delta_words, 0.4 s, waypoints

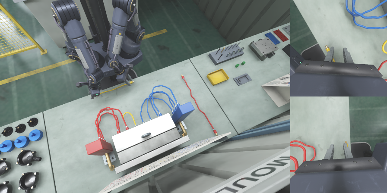R -350 909 387, -39 91 -13, -42 -5 91, 30. L -99 917 494, 39 91 -13, -18 -6 -98, 30. Base. Camera 1019, 1 92 38, 100 -1 0

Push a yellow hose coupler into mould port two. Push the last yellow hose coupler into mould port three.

R left 6 down 44 away 35 tipaway 1 cw 15 tipright 1 L left 5 down 37 away 40 ccw 15 tipleft 1 B500500500
